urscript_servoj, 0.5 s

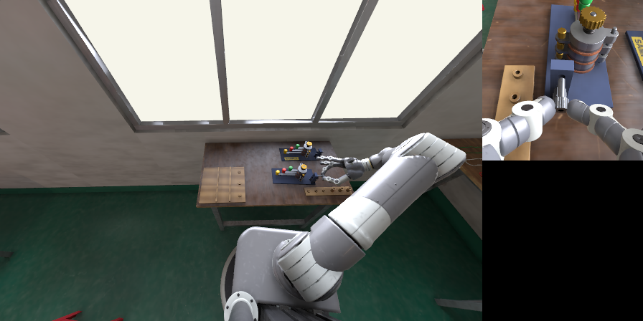R joints 48 61 4 77 -2 100 -94, 515 -252 836, -1 77 -64, 100 4 4, 10, tips 0 -19 175, 30 98 175, 0 14 176, -30 98 175. Torso joints 736. Base. Camera 13 164 1596, 59 6 -81, 10 -100 0
servoj([0.8435, 1.0649, 0.0779, 1.3360, -0.0306, 1.7523, -1.6352])
rq_move(239)
set_thumb([0.000, -0.019, 0.175])
set_index([0.030, 0.098, 0.175])
set_middle([0.000, 0.014, 0.176])
set_ring([-0.030, 0.098, 0.175])
set_torso([0.736])
set_base([0.000, 0.000, 0.0000])

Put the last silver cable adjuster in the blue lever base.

servoj([0.8407, 1.0660, 0.0792, 1.3354, -0.0338, 1.7534, -1.6364])
rq_move(255)
set_thumb([0.000, -0.007, 0.170])
set_middle([0.000, -0.006, 0.167])
set_base([0.000, 0.000, -0.0001])
